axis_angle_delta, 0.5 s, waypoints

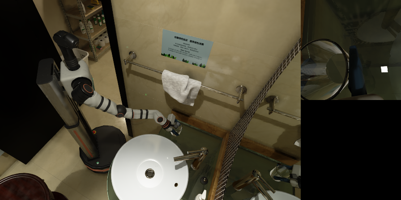R 615 -390 54, 57 -40 -71, -58 -82 0, 77. Camera 239 -904 1180, 20 60 -77, 95 -31 0

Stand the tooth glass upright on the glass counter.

position: 0.0 0.0 -0.4; rotation: 0.83 -0.54 -0.17 0.1; gripper: 6.6
